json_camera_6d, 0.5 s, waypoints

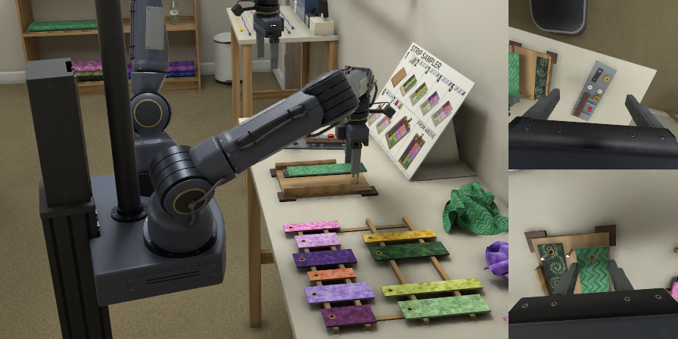R 252 -13 1659, 1 90 43, 12 43 -90, 50. L 36 -311 1809, 1 90 43, -30 -41 86, 110. Base. Camera 1629, -1 -90 -43
{"right": {"position": [0.252, -0.013, 1.659], "rotation": [0.992, -0.066, 0.104, 0.123, 0.427, -0.896], "gripper": 0.050}, "left": {"position": [0.036, -0.311, 1.809], "rotation": [-0.955, 0.138, -0.263, -0.296, -0.409, 0.863], "gripper": 0.110}, "base": [0.000, 0.000, 0.000]}

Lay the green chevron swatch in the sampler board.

{"right": {"position": [0.253, 0.010, 1.670], "rotation": [0.992, -0.067, 0.109, 0.127, 0.426, -0.896], "gripper": 0.045}, "left": {"position": [0.036, -0.311, 1.809], "rotation": [-0.955, 0.139, -0.262, -0.296, -0.409, 0.863], "gripper": 0.110}, "base": [0.000, 0.000, 0.000]}
